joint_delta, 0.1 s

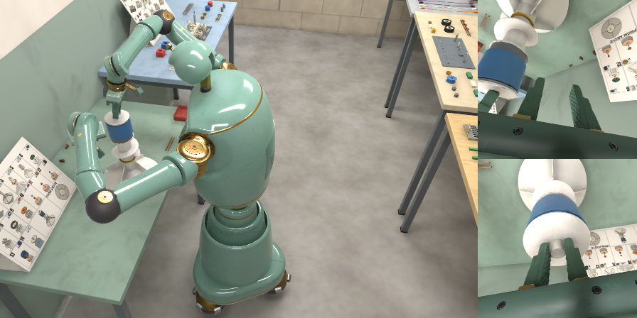R joints 142 12 -106 100 142 -89 99, 459 2 1076, 20 3 -98, -15 99 0, 21. L joints 114 62 -82 122 120 -74 29, 493 162 1073, 37 -52 -77, 81 58 0, 36. Torso joints 248. Base. Camera -220 1119 1992, 13 -72 -69, -98 -19 0

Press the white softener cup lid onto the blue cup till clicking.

R500499500504498503503480 B500500500
